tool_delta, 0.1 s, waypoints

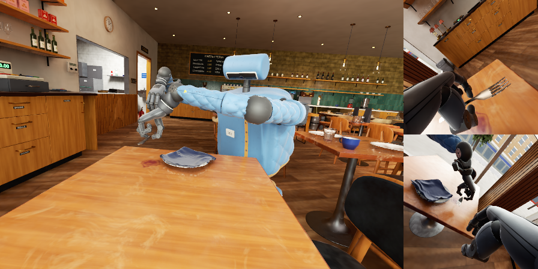R -225 95 998, -1 100 -1, -23 -1 -97, 30, tips 17 23 123, 26 70 125, 6 70 124, -15 70 121. L -198 193 738, -1 100 0, 100 1 2, 7, tips 17 -30 107, 25 -61 109, 6 -45 63, -14 -43 56. Camera 279, 2 21 98, 100 -7 0

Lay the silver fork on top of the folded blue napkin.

R499500501499501499501t500500500i500500500m500501500r500500500 L490628503499500484493t501494498i500505497m500500500r500500500
